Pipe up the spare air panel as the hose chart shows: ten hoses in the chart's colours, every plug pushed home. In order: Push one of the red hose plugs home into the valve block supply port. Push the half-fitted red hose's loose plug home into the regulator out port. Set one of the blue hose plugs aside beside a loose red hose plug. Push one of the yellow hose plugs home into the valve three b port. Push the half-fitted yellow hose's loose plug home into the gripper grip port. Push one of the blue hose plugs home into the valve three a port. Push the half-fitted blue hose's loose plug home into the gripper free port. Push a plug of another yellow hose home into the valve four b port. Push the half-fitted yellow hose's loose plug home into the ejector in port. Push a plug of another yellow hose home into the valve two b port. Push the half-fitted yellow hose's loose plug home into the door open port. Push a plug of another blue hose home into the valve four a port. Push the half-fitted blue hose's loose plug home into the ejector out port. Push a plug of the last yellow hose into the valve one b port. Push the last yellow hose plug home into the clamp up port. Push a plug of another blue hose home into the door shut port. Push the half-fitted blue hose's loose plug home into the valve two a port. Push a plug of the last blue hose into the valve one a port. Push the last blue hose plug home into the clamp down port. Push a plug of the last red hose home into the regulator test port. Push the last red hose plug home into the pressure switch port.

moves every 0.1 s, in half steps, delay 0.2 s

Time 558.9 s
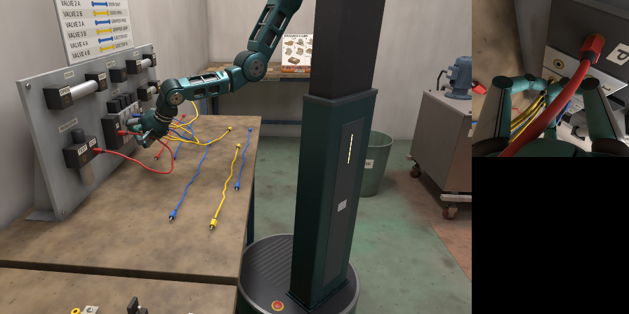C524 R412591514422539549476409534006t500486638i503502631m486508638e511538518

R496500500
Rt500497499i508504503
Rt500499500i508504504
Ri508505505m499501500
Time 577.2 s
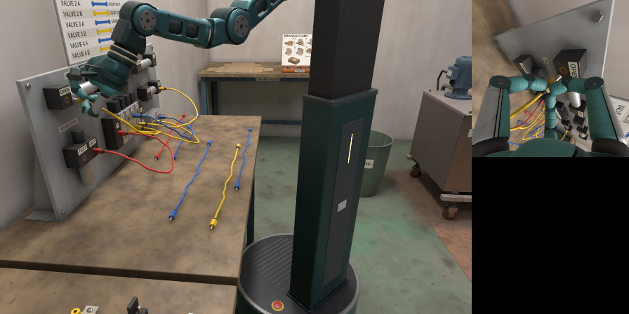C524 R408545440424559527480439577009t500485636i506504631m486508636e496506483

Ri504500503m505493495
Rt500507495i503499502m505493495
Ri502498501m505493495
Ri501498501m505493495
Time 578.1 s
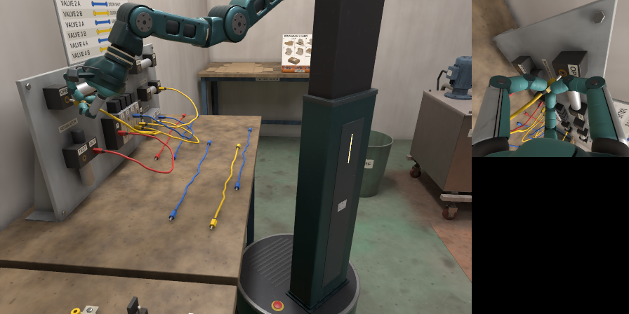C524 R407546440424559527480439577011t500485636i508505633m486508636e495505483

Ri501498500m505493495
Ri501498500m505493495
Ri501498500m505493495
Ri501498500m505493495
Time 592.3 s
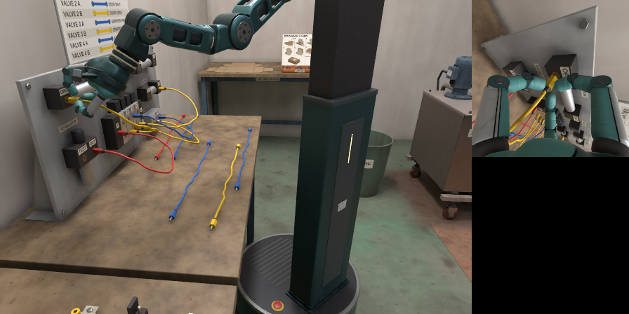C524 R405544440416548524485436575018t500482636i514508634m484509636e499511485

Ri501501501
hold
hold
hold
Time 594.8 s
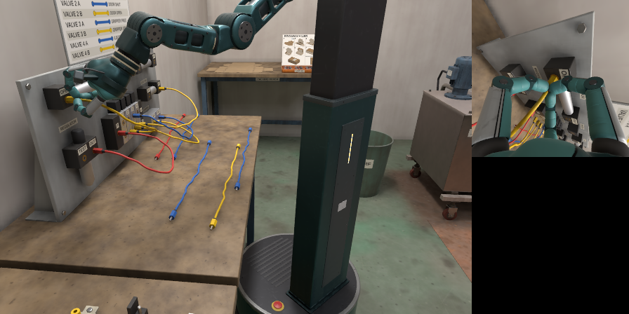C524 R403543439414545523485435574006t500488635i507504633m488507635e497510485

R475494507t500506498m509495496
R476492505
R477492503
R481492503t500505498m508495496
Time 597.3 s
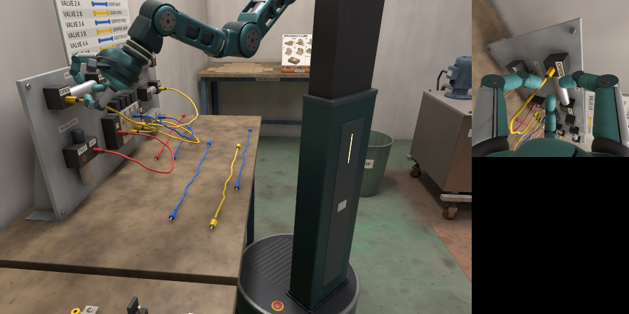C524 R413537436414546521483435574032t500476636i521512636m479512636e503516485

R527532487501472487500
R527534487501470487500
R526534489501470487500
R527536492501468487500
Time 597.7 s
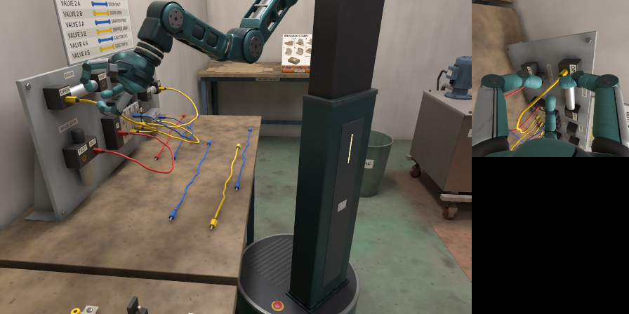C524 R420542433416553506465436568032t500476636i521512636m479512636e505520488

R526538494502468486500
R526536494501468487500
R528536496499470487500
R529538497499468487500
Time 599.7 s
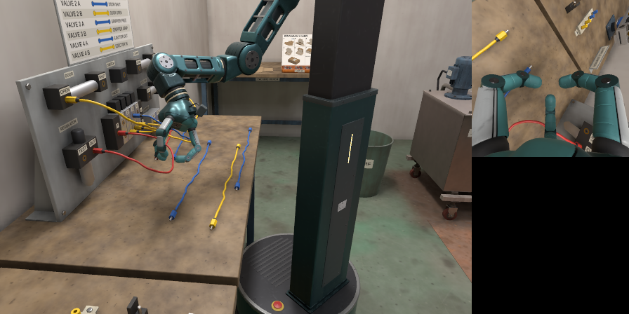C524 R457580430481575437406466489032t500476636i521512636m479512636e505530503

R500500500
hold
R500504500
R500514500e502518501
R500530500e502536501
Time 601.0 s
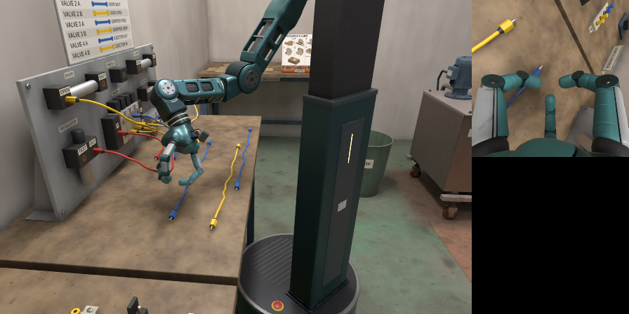C524 R457597430482575437406467488032t500476636i521512636m479512636e505545503

R500538500e502542501
R500528500e502544501
R502514501
hold
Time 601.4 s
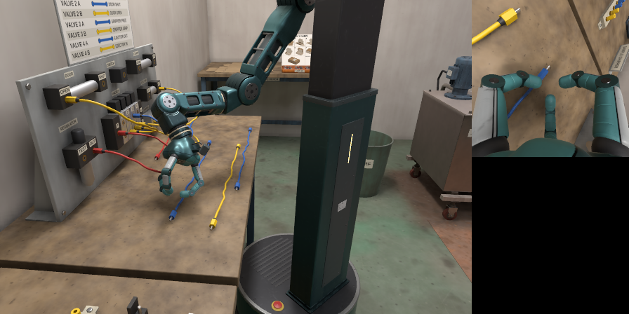C524 R457606430482575437406467488032t500476636i521512636m479512636e505555503

hold
hold
hold
R498506495500494500500
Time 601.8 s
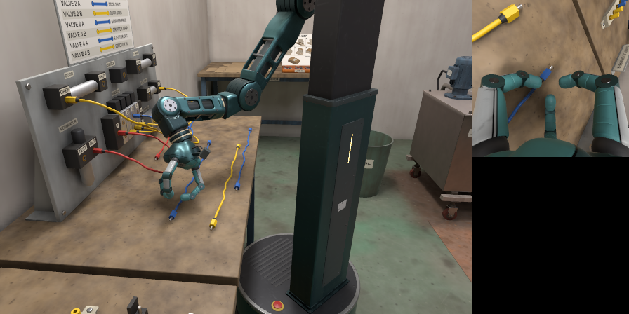C524 R457608430482575437406467488032t500476636i521512636m479512636e505558503

R496514488500486500500
R497522481500482500500
R498528480500482500500
R498528484500486500500
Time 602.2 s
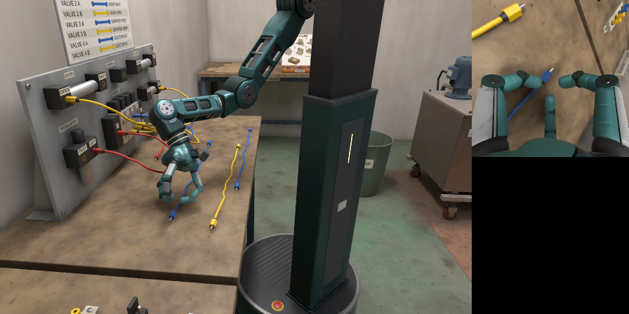C524 R457610429486575435407467482032t500476636i521512636m479512636e503555502

R500524489500490500500
R502518494
R501510498
hold
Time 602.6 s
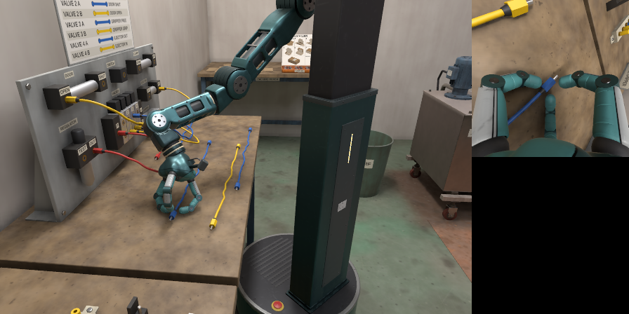C524 R457616425492575434410467473031t500476636i521512636m479512636e497547496

hold
Rt500503500i498499500m502499500
Rt500509500i493496500m507496500
R502508501t500504500i497498500m503498500
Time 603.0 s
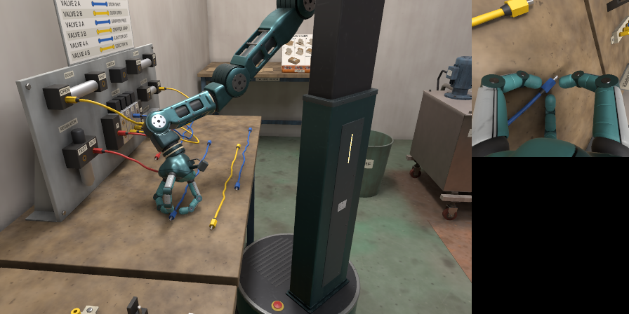C524 R457616425493575434410467473031t500476636i521512636m480512636e495545495

R502508501t500503499i495497497m504497498
Rt500505497i491495494m508495495
Rt500507496i489494493m510494494
hold
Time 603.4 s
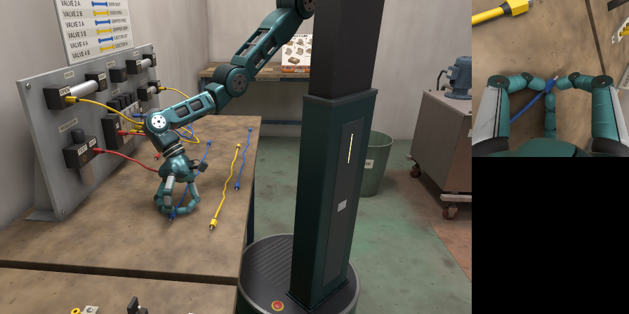C524 R457616425492575434410467473019t500482635i515509635m484509635e496545495

Rt500508496i495497498m509495495
hold
hold
Rt500508495
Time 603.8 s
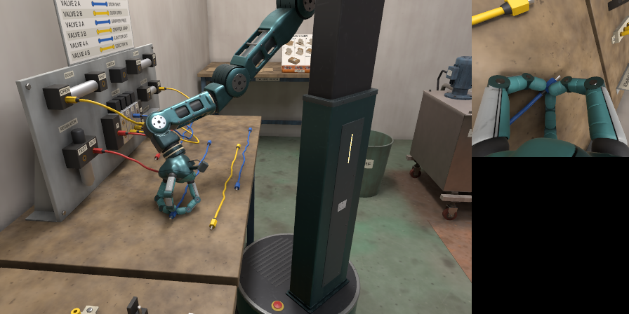C524 R457616425492575434410467473009t500484635i506503630m487508635e496545495

hold
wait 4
R502498501
R502490501
R500478500t500507496i502501502m508495495
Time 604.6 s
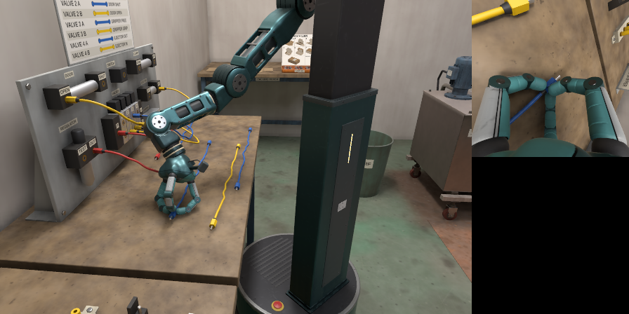C524 R457616425492575434410467473008t500484636i505503630m487508635e496545495

R500470500t500504497i505502504m504497497
R502472501t500505497i504502503m506496496
R502478501t500504497m505497497
R500486500t500503498m503498498
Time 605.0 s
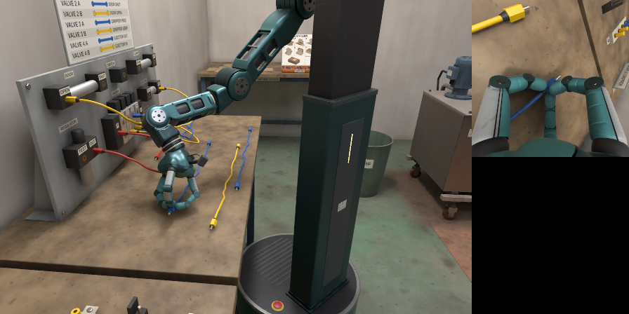C524 R457612425492575434410467473010t500484636i507504632m486508635e497548496

Ri501501501m504497498
hold
Rm504497497
R499498502
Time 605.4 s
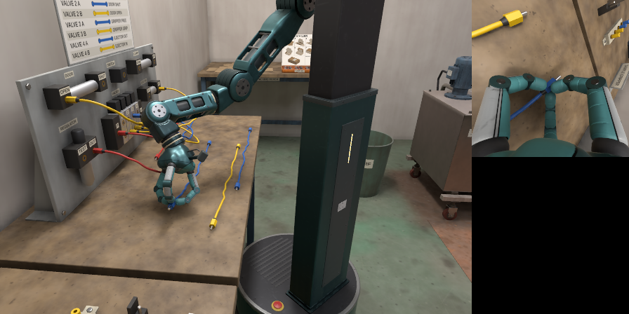C524 R457609425492575434410467473011t500484636i509505633m486508636e498549497

R497488503497502501500
R492478508495504502500
R487466521490508502500
R484456534485512505500
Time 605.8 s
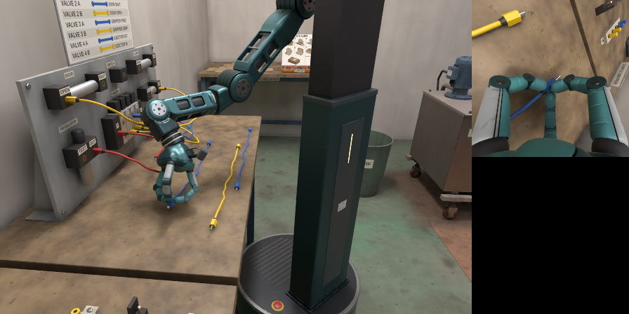C524 R457607426491574433409466474012t500484636i509505633m486508636e498550498

R485450548481514505500
R489446558480516507500t500504497i499499499m506496496
R494442567479518509500t500505497i498499498m507496495
R495438574477520508500t500506496i497498498m508495494
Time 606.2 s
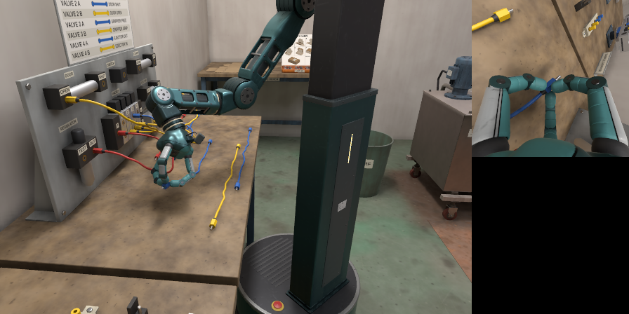C524 R453597434482566427409461487012t500484636i509505633m486508636e503557506

R493436579480522507500t500507495i497498498m509494493
R487436583482524506500t500508495i496498498m510494492
R484438584483526504500
R482440586483528504500i499499500
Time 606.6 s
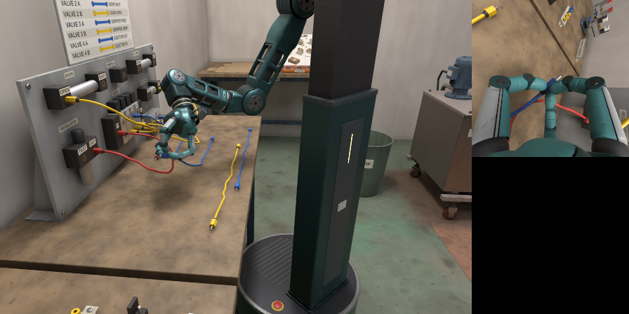C524 R451583450467553422411455507010t500484636i507504631m486508636e511566518

R481442587486528503500i500500501m511493492
R482444590486528503500
R484448591487528501500
R487448590487528501500t500508494i501501502m510493491
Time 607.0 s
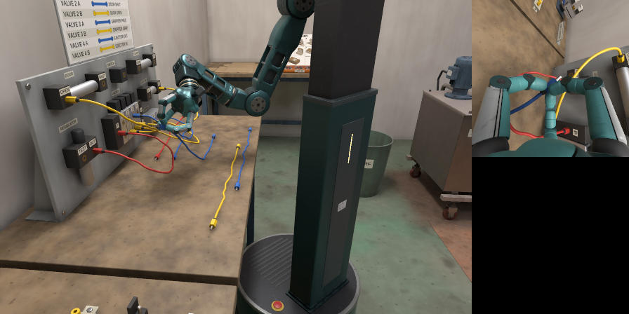C524 R446570469450543425416456531008t500485636i505503630m486508636e516570528

R490450591487530501500
R492452592487532499500
R496456594488532497500m510493491
R499462595486532496500m510493490
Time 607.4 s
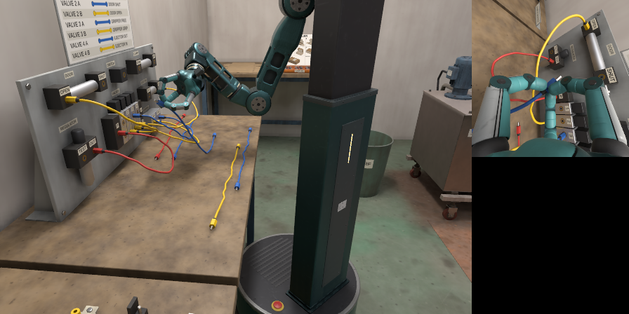C524 R443558490434536434425460553008t500485636i505503630m487508636e519572535

R500470589486532492500i502501503m510492491
R500480578485530489500m510492491
R495492565484528487500m510492491
R489506554484526482500t500507495i503502504m508493492
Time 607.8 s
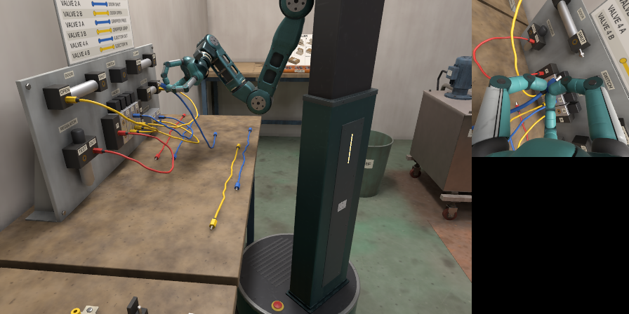C524 R442551510421534448439469573008t500485636i506503631m487508636e522572541

R480520542483524478500t500506495i505503505m507494493
R476532531482522475500m507494493
R473540523482520475500m507494493
R471546518482518475500i501501502m508494493
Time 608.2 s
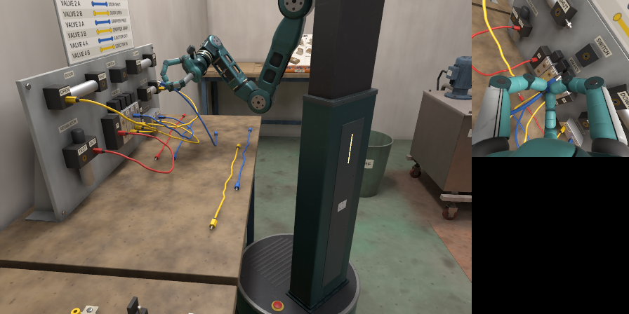C524 R439553521418540459451488586010t500485636i508505633m486508636e523573544

R468550519481520477500t500505496i499500500m508494493
R468552519482520480500m508494493
R469554522485520489500t500506496i498499499m508494493
R468552524487520499500t500507495i497499498m509493491
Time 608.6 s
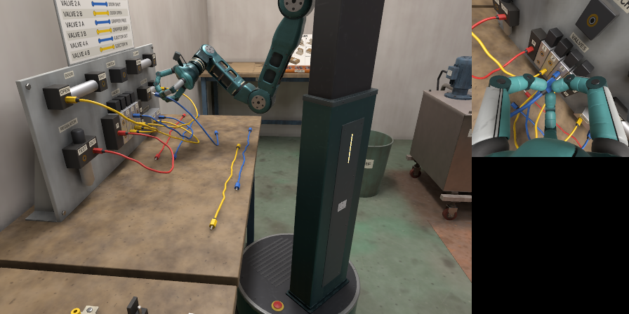C524 R432564526421550464464509593012t500485636i510506634m486508636e524573544

R472550521488516502500i496498498m510492491
R475546518489514500500t500508494i495498497m511492490
R472538514492510499500i496499498m511492490
R466530510494506500500t500507495i499500500m510493491
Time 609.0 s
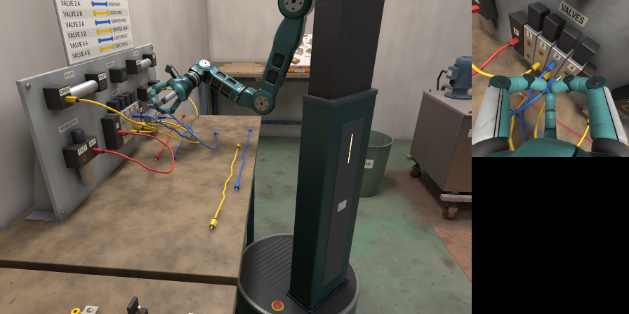C524 R426575531418548470476519595011t500485636i509505633m486508636e526574543

R469520507t500505496i502502503m508494493
R479512504i502502503m508493492
R488504502i503502504m508494493
Ri501502502m508494493
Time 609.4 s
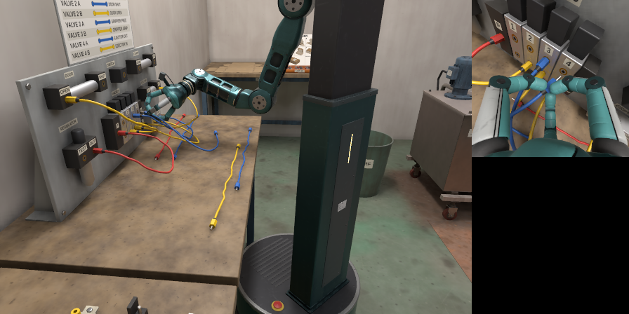C524 R419581533417548471480523595010t500485636i508504632m486508636e524573544

R501500498m508494493
hold
hold
hold
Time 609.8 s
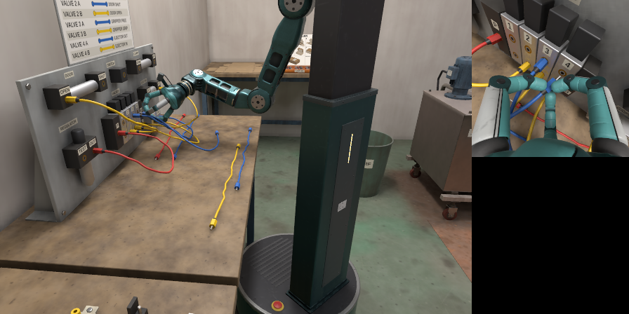C524 R418582533417548471480523595012t500484636i509505634m486508636e523572544

Ri499500500m508494493
hold
hold
hold
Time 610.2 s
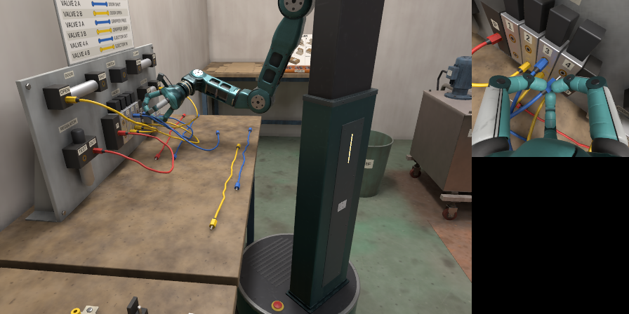C524 R418582533417548471480523595012t500484636i509505634m486508636e523572544

hold
hold
hold
hold
hold
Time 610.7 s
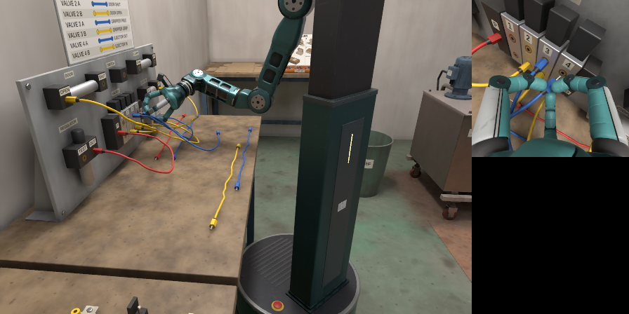C524 R418582533417548471480523595012t500484636i509505634m486508636e523572544

hold
R501494503502498496500
R501490503500496494500t500505497i498500500
R497492503500496496500
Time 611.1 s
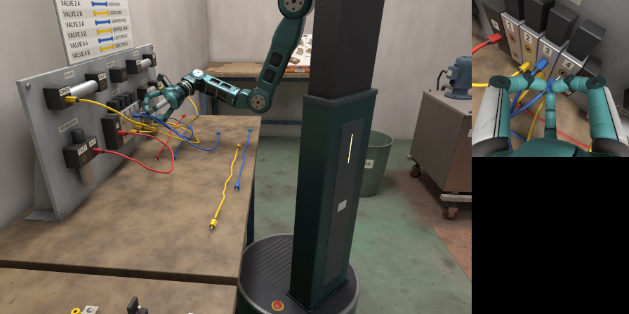C524 R418582533417548471480523595012t500484636i509505634m486508636e523572544

R492498503
R492500503i498500499m508495493
R494498500
hold
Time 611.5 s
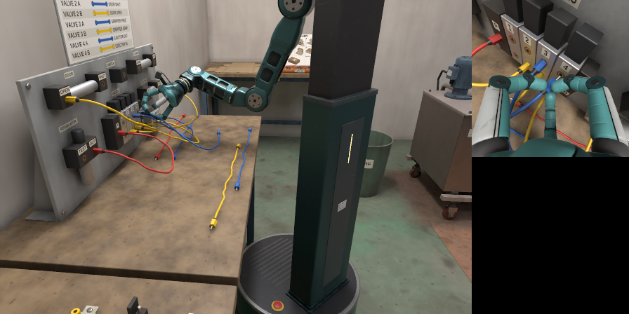C524 R417580533419550469478523595012t500484636i509505634m486508636e520571545

R500500500
hold
hold
Ri499501500
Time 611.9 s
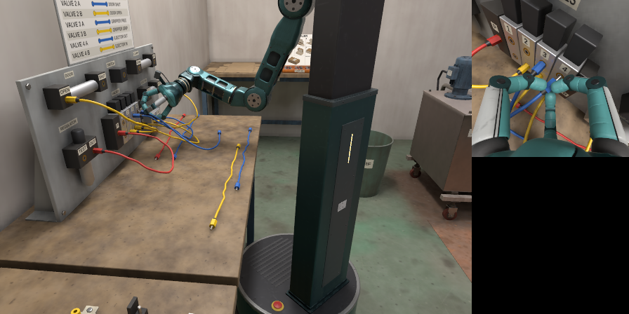C524 R417580533419550469478523595011t500484636i509505633m486508636e520571545

hold
hold
hold
hold
Ri499501501
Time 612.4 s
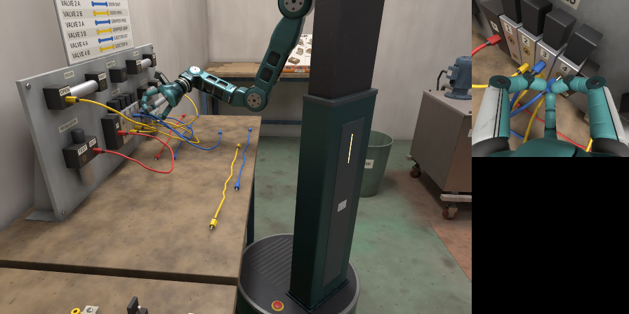C524 R417580533419550469478523595011t500484636i509505633m486508635e520571546

Ri499501501
Ri499501501
R498502499i499501500
R496504498i499501500
R496502498i499501500
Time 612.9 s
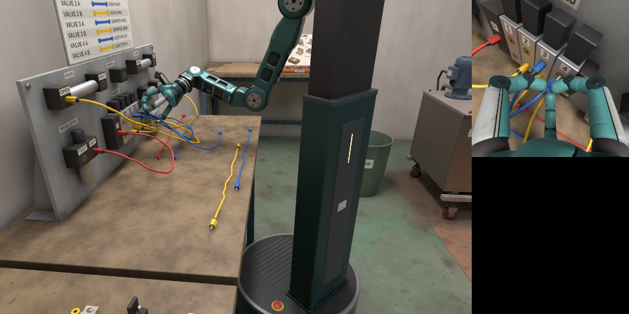C524 R417580533419550469478523595011t500484636i509505633m486508635e520571545

Ri499501501
Ri499501501
Ri499501500
Ri499501500
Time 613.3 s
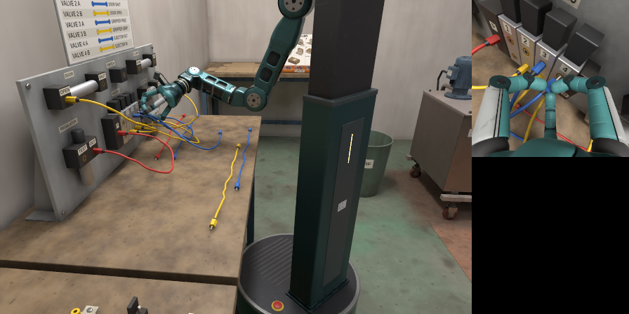C524 R416581533419550469478523595011t500484636i509505633m486508635e519571545

Ri499501500
Ri499501501
Ri499501501
Ri499501500
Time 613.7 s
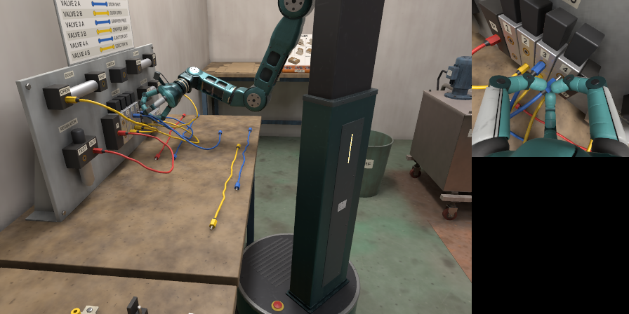C524 R416581533419550469478523595011t500484636i509505633m486508635e519571545

Ri499501500
Ri499501500m509496493
Ri499501500
Ri499501500
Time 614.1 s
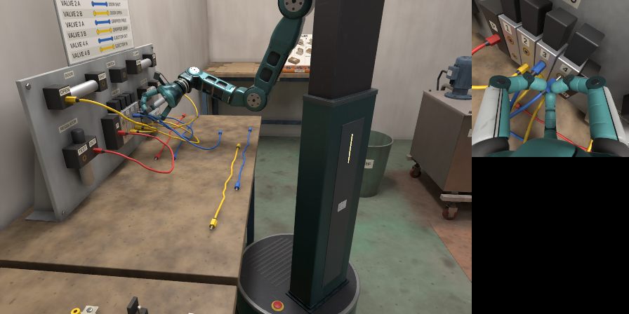C524 R416581533419550469478523595011t500484636i509505633m486508635e519571545

Ri499501501m509496493
Ri499501501m509496493
R500502500i499501501m509496493
R501504498i499501500m509496493
Ri499501500m509496493
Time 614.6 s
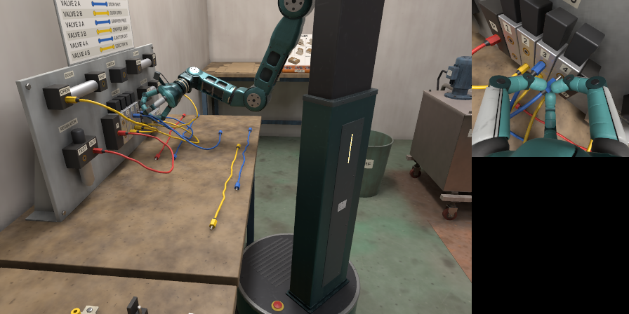C524 R416581533419550469478523595011t500484636i509505633m486508635e519571545

Ri499501500m509496493
Ri499501500m509496493
Ri499501500m509496493
Ri499501500m509496493
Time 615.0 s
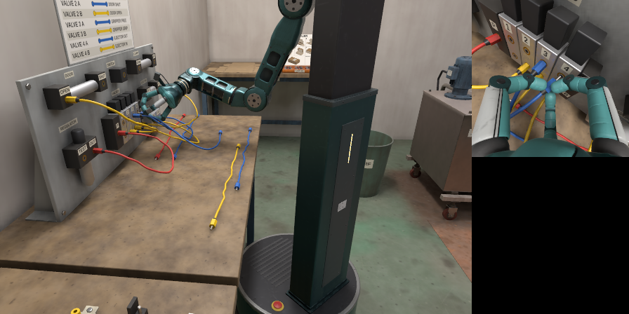C524 R416581533419550469478523595011t500484636i509505633m486508635e520571545

Ri499501501m509496493
Ri499501501m509496493
Ri499501501m509496493
Ri499501500m509496493
Ri499501500m509496493
Ri499501500m509496493
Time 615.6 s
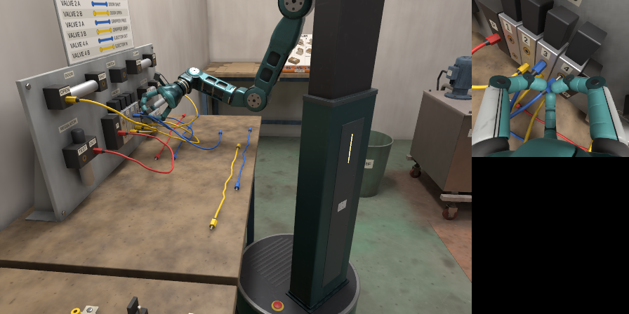C524 R416581533419550469478523595011t500484636i509505633m486508635e520571545

Ri499501500m509496493
Ri499501500m509496493
Ri499501500m509496493
Ri499501501m509496493
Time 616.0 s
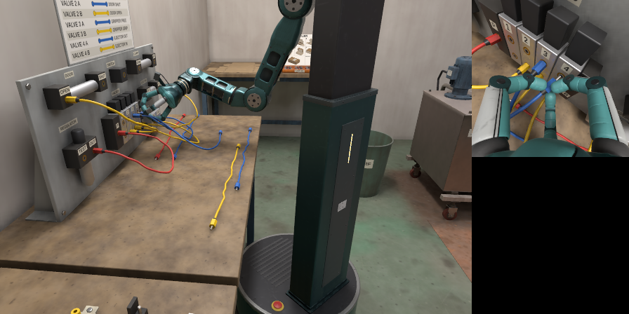C524 R416581533419550469478523595011t500484636i509505633m486508635e520571545

Ri499501501m509496493
Ri499501501m509496493
R497502501i499501500m509496493
R497504501i499501500m509496493
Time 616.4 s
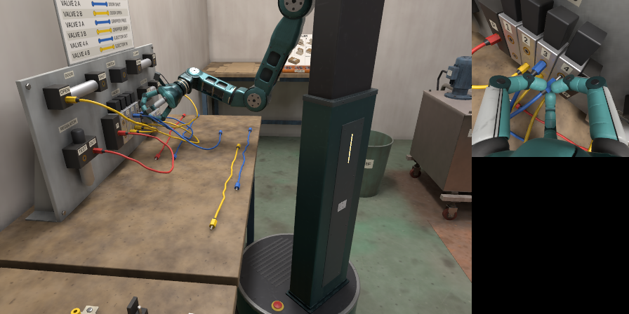C524 R416581533419550469478523595011t500484636i509505633m486508635e520571545

Ri499501500m509496492
Ri499501501m509496493
Ri499501501m509496493
Ri499501501m509496493
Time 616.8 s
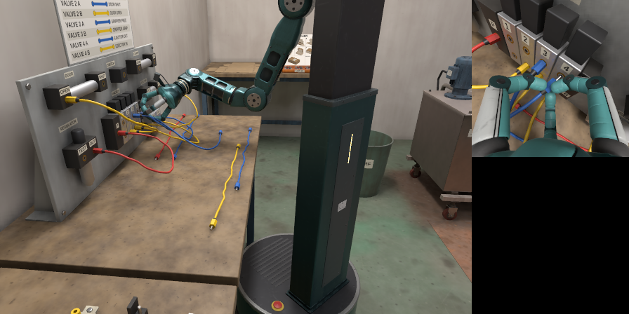C524 R416582533419550469478523595011t500484636i509505633m486508635e519571545

Ri499501501m509496493
Ri499501501m509496493
Ri499501501m509496493
Ri499501501m509496493
Ri499501501m509496493
R497500501i499502501m509497493
Rt500504497i499502501m509497493
R496500500i499502501m509496492
R496500500t500505497i499501501m510496492
R497498503501502503500i499501501m510496492
R498496506t500504498i500502502m509497493
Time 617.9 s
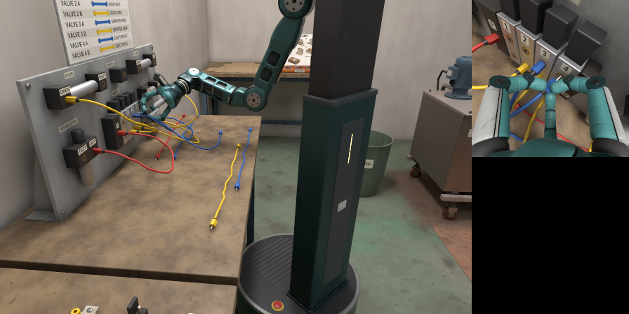C524 R416582533419550469478523595011t500484636i509505633m486508635e519571545

R497492507501502503500t500505497i499501501m510496492
R497490507500504504500t500506497i497501500m511496492
R496490509500504504500t500507495i496500498m511496491
R496490509500504504500i496498496m511496492
